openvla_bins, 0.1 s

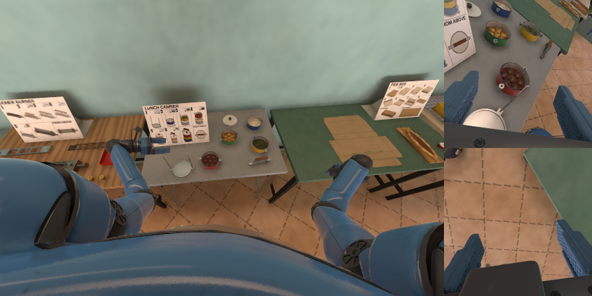R 601 186 828, 0 55 84, 32 -79 52, 94. L -309 -15 811, 84 -4 54, 48 52 -71, 94. Base. Camera 1758, 0 -54 -84

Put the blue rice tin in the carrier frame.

128 128 128 128 128 128 255 128 128 128 128 128 128 255 128 128 129
